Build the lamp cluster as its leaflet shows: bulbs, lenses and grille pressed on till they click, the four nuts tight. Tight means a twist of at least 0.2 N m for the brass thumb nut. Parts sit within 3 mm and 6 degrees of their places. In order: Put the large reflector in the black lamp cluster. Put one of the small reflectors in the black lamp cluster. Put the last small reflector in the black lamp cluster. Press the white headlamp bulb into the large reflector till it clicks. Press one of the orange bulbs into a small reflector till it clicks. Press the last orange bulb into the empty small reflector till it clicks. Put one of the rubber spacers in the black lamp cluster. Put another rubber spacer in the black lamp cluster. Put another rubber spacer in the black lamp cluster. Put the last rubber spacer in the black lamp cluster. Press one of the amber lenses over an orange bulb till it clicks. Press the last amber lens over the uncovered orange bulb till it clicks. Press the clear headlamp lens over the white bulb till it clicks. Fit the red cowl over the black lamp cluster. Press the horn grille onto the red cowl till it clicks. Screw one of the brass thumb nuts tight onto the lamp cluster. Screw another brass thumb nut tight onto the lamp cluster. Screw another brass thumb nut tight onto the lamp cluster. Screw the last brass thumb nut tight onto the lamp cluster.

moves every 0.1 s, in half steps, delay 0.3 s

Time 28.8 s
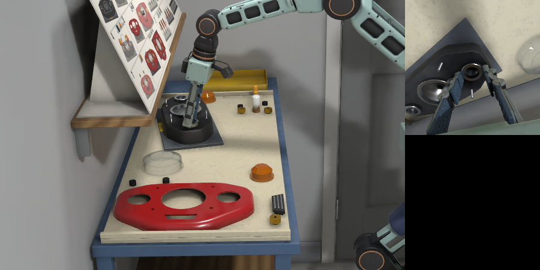C523 R483677695474596506477500403044e584593669

R497500499
R500502500
R502506499
R500510500
R500506500
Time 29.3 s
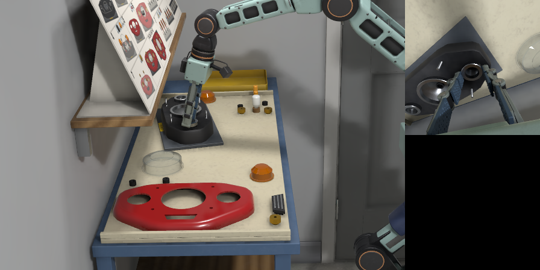C523 R482677695475597506477500403044e583594669

hold
hold
R500486500
R500472500
R500474500
hold
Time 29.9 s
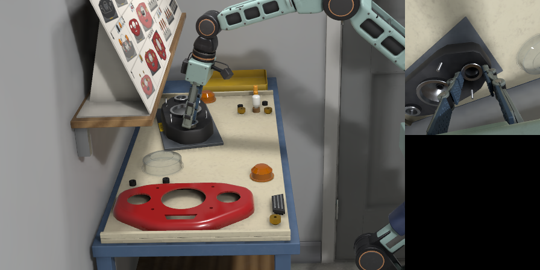C523 R483678695474596506477500403044e583593669

hold
hold
R500510500
R500520500
R500522500
